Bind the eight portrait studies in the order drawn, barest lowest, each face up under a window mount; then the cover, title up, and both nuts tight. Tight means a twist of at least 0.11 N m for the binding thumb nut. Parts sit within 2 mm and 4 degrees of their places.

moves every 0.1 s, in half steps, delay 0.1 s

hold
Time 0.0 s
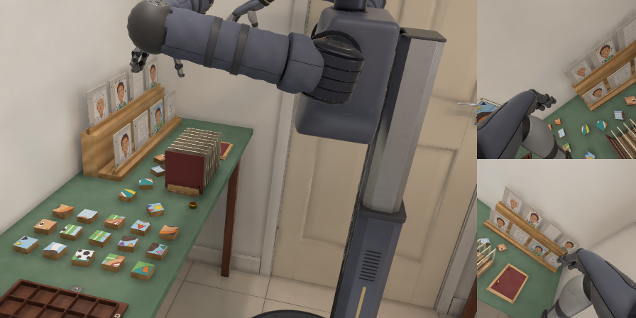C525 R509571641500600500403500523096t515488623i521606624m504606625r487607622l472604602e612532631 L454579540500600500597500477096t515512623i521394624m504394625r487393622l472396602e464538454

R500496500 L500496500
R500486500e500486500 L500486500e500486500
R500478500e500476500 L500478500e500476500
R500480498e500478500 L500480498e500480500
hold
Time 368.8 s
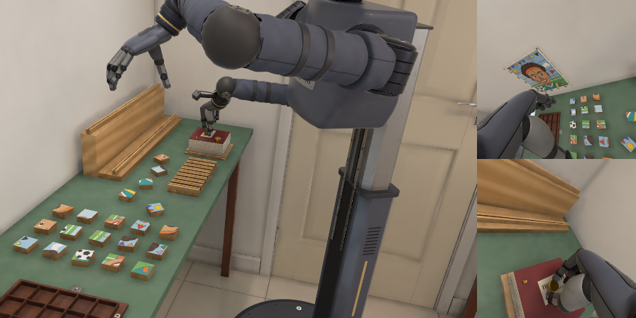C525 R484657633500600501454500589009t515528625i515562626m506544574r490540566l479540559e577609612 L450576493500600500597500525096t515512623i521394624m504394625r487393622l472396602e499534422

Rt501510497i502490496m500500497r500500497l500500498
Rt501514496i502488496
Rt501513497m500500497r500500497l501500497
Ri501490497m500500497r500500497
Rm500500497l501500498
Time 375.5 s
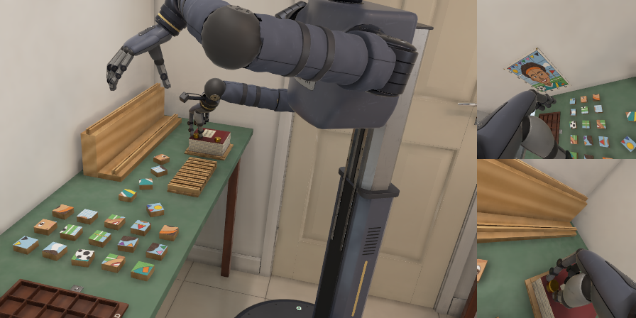C525 R475656623500600500455500589001t503534624i527555625m506545569r490541562l479541556e567614610 L450576493500600500597500525096t515512623i521394624m504394625r487393622l472396602e499534422

Rt508504499i496496498
Rt509504499i495496498
Rt510505498i494496497
Rt510505498i494495497
Rt510507498i495494497
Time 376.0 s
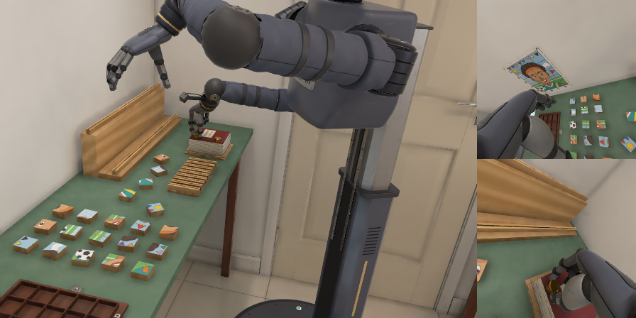C525 R475656623500600500455500589007t508530624i520560625m506545569r490541562l479541556e567614610 L450576493500600500597500525096t515512623i521394624m504394625r487393622l472396602e499534422

Rt510508498
Ri498493498
Rt504500500i498501500
Rt503497500i499504500
Rt501496500
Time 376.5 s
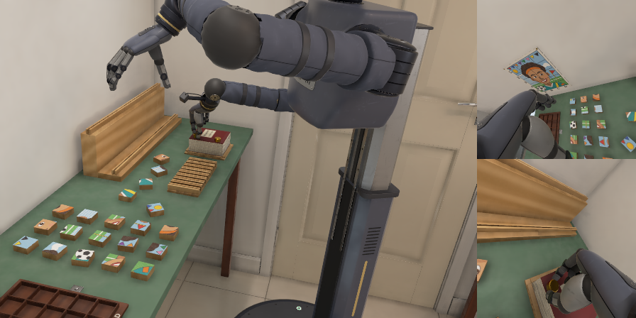C525 R475656623500600500455500589011t516528625i515563625m507545569r490541562l479541556e567614610 L450576493500600500597500525096t515512623i521394624m504394625r487393622l472396602e499534422

Rt496497500i504502500
Rt489501500i509499500
Rt485505500i513495500
Rt487507500i511494500
Rt496508499i505493499
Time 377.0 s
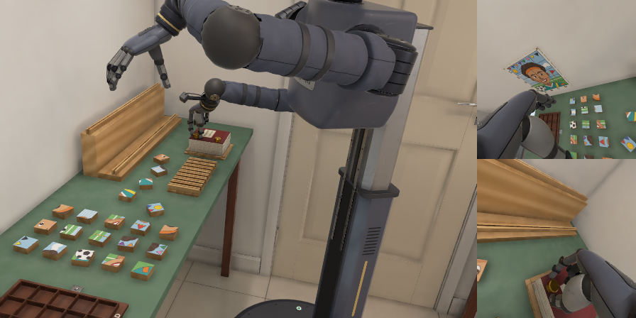C525 R475656623500600500455500589009t501529625i529561625m506545569r490541562l479541556e567614610 L450576493500600500597500525096t515512623i521394624m504394625r487393622l472396602e499534422

Rt503509499i498492499
Rt507509499i494491498
Rt508505500i495494499
hold
Rt508504499i496495498
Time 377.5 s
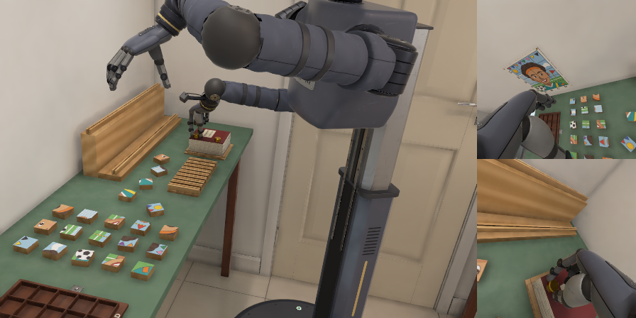C525 R475656623500600500455500589002t503534625i527556625m506545569r490541562l479541556e567614610 L450576493500600500597500525096t515512623i521394624m504394625r487393622l472396602e499534422

Rt509505499i496496498
Rt510505498i495496497
Rt510505498i494496497
Rt510506498i494495497
Rt510507498i495494498
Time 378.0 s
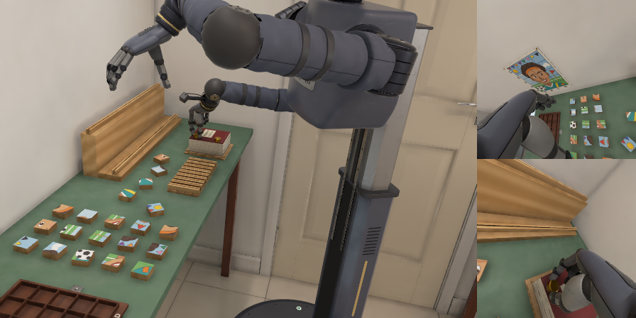C525 R475657623500600500455500589008t510529624i519560625m506545569r490541562l479541556e567614610 L450576493500600500597500525096t515512623i521394624m504394625r487393622l472396602e499534422

hold
Rt505501500i498500500
Rt503498500i499503500
Rt502496500i499504500
Rt498497500i502503500
